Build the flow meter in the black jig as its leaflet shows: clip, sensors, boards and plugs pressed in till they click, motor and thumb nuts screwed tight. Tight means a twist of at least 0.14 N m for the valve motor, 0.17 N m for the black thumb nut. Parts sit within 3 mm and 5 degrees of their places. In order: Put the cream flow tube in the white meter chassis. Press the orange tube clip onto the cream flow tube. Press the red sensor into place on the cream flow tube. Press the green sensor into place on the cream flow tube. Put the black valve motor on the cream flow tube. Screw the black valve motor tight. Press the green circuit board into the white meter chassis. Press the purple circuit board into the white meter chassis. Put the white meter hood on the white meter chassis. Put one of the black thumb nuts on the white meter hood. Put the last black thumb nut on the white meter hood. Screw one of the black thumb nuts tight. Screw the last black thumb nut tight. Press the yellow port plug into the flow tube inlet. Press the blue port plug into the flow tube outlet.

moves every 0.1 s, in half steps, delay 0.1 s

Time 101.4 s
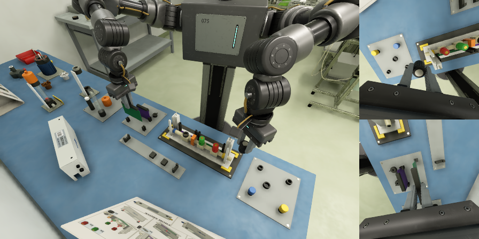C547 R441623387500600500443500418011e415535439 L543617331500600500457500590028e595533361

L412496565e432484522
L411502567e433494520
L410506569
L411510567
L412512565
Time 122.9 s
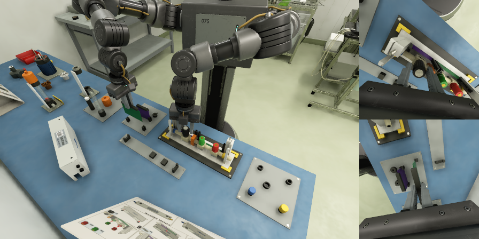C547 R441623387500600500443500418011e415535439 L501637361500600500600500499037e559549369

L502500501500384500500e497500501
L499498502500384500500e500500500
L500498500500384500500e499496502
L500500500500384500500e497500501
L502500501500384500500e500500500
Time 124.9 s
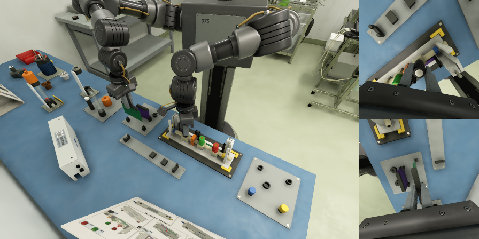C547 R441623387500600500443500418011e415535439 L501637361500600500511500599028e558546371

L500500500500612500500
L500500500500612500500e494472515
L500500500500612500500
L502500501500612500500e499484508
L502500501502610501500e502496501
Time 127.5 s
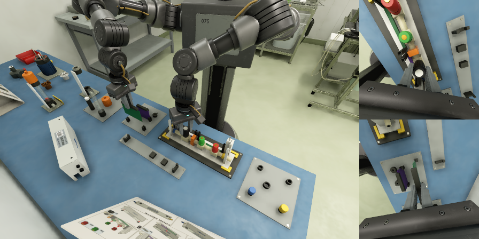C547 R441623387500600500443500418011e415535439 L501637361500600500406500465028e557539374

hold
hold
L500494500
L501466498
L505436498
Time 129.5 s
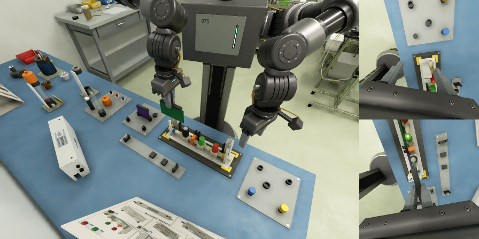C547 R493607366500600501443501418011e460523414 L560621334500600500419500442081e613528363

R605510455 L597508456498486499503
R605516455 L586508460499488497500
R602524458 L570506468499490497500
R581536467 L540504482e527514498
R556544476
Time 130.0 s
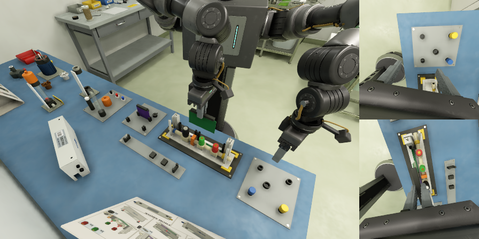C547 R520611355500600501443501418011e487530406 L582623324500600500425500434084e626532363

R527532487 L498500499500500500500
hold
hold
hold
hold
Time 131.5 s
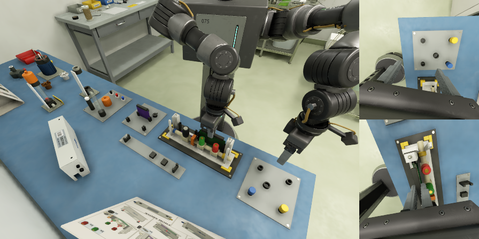C547 R526633352500600500443500418011e490545400 L582623324500600500425500434084e626532363

R502516501
R502514501
R502504501
R502494501
R502492501
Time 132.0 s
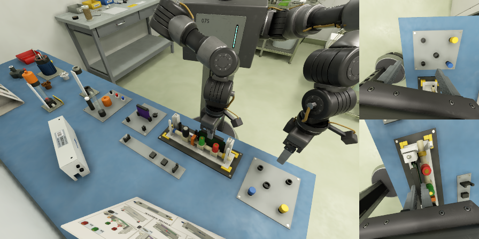C547 R526634352500600500443500418011e490545400 L582623324500600500425500434084e626532363

hold
hold
R504494502
R502496501500500500514
R502498501500500500511
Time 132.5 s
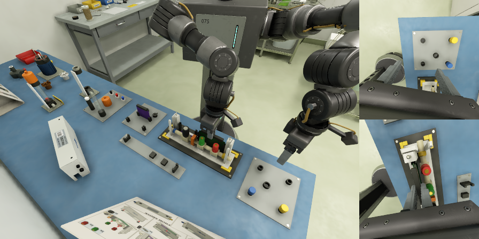C547 R525634352500600500443500418011e490545400 L582623324500600500425500434084e626532363

hold
hold
R499494502
R497468503
R491438505
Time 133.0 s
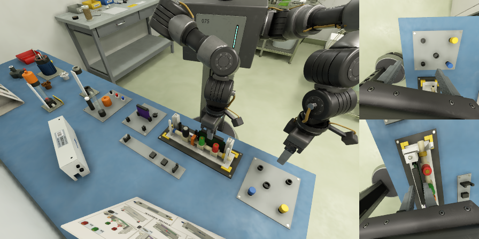C547 R526631352500600500443500418022e490543401 L582623324500600500425500434084e626532363

R473426517
R452436532
R427456545
R410474553
R405490560
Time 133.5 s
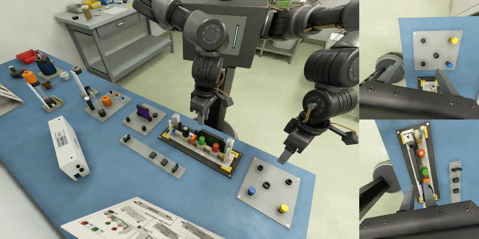C547 R512617361500600499443499418022e472531406 L583623324500600500425500434084e626532363

R407500561500500500504
R407508561e397488539
R408512559
R405516560
R406518558503500499504
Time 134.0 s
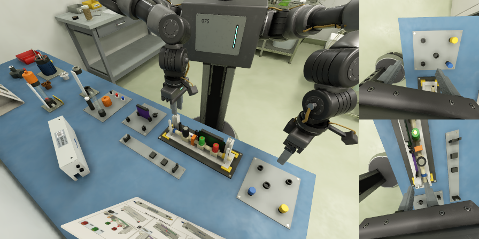C547 R488619376500600499443499418026e446529416 L583623324500600500425500434084e626532363

R406520558
R406520558
R408518559
R408518559e427506565
R409518557
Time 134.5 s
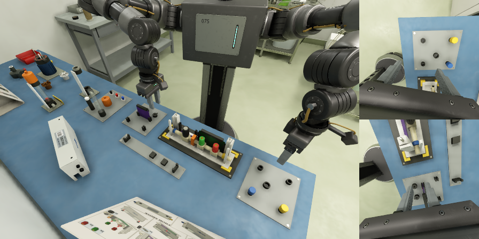C547 R464624391501600500443500418030e424532431 L582623324500600500425500434084e626532363

R411518556
R420518551
R432514543
R461508527
hold
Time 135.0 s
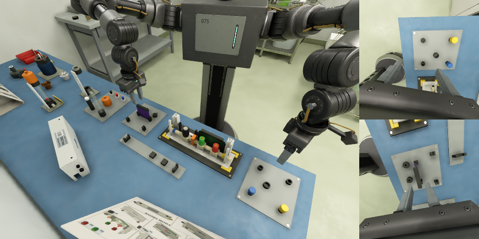C547 R446628402501600500443500418030e410536446 L582623324500600500425500434084e626532363

hold
hold
hold
R498520504
R500540506
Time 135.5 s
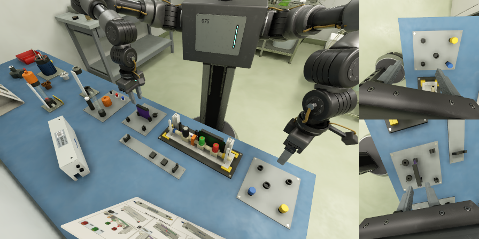C547 R446629402500600500443500418030e410536446 L582623324500600500425500434084e626532363

R500548504
R499544502
R500528500
hold
hold
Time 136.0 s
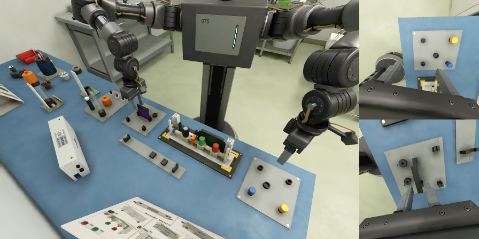C547 R446638403500600500443500418030e409542444 L582623324500600500425500434084e626532363

R500498500499500502470
hold
R500500500
hold
hold
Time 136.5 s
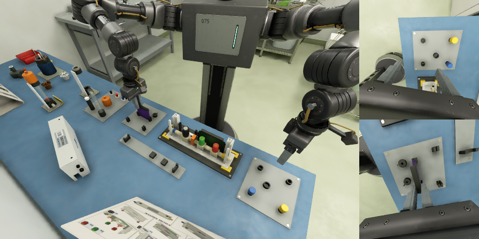C547 R446638403499600500443500418011e409542443 L582623324500600500425500434084e626532363

hold
R502494501
R502464501e504472510
R502428501e508448523
R507400499e513436527
R516392494e519434521
R532394481e533434503
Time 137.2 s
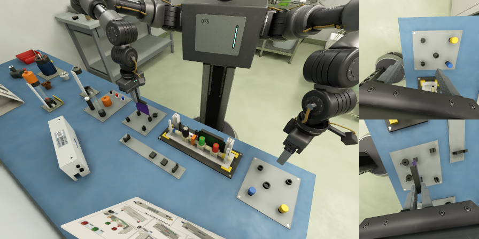C547 R447623402500600499443499418011e412530448 L582623324500600500425500434084e626532363

R548406468e547436487
R565422458
R579436451
R590454445
R594468442
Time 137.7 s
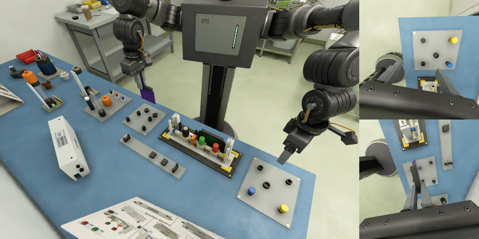C547 R462602393499600500443500418011e428517439 L583623324500600500425500434084e626532363

R596480441
R596484441
R596486441e590488447
R594488442e598478459
R582496450e588484465
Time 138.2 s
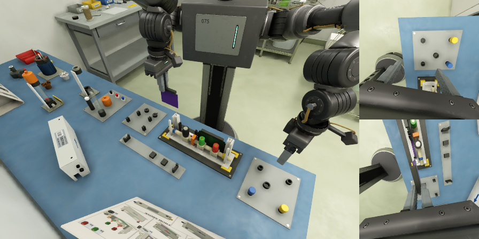C547 R487597378500600501443500418011e451513424 L582623324500600500425500434084e626532363

R565510460e565502469
R544546473e534530465
R525578482
R512592492
R503582497
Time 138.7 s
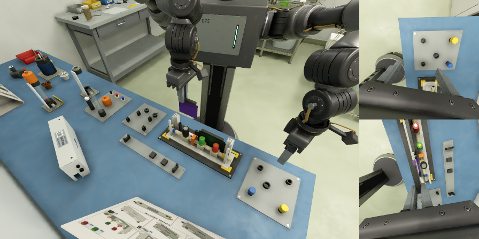C547 R500607370499600500443500418011e461521415 L583623324500600500425500434084e626532363

R502548501
R499518502
R499500502
hold
hold
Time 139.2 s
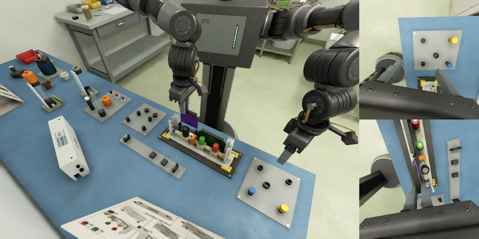C547 R500616370500600500443500418011e460525412 L583623324500600500425500434084e626532363

R496510505
R492520508
R495528507
R497530503
R500542500
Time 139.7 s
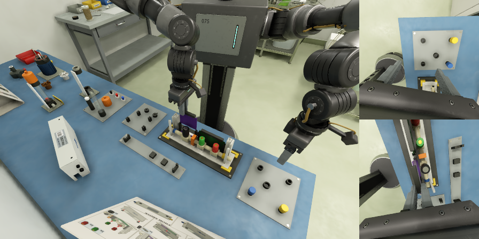C547 R499620371499600500443500418011e458528411 L582623324500600500425500434084e626532363

R500550500
R502548501
R500538500
R500528500
R500524500
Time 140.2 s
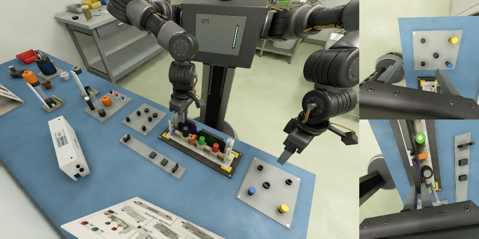C547 R499631370499600500443500418011e458535408 L582623324500600500425500434084e626532363

R501522503
R501520503
R502518501
R502514501
R502504501501500498500
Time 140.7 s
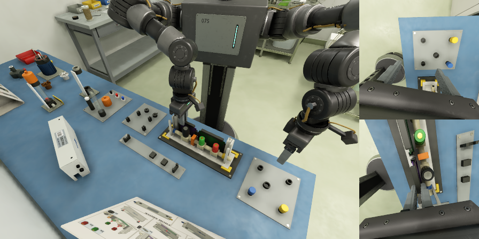C547 R499634370499600500443499418011e458537407 L582623324500600500425500434084e626532363

R501494503
R501492503
R503492503
hold
hold
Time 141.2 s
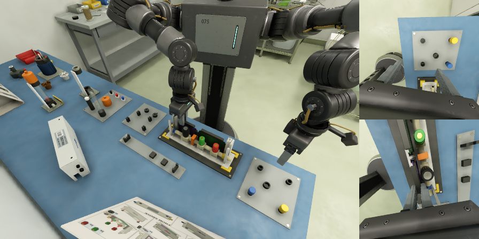C547 R499633370499600500443500418011e458536408 L582623324500600500425500434084e626532363

hold
R502496501
R502498501501500498515
R503498503500500500511
R503498503
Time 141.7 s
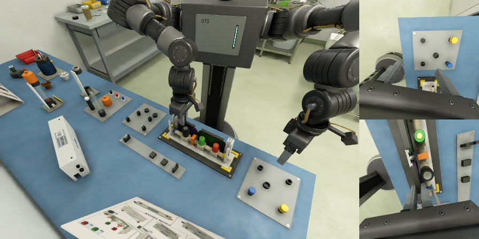C547 R499634370500600500443500418016e458536408 L582623324500600500425500434084e626532363

hold
R498494499
R498466499
R500434504500500500504
R504412521
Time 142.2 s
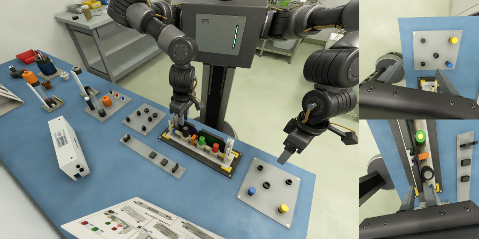C547 R499629370500600500443500418022e457532410 L582623324500600500425500434084e626532363

R510406543500500500511
R512418566
R514434580501500498505
R513450582
R512462570
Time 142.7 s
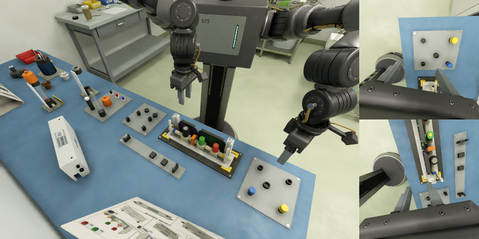C547 R502609385500600499443500418038e452519420 L583623324500600500425500434084e626532363

R508478542
R504492517
R501500503502500501500
hold
hold
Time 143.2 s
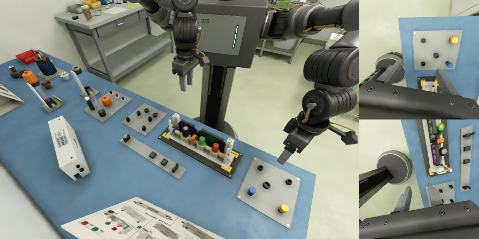C547 R503605392500600500443500418038e451516422 L582623324500600500425500434084e626532363

B501500498
B503500491
B507500481
B511500470
L494502498 B516499460
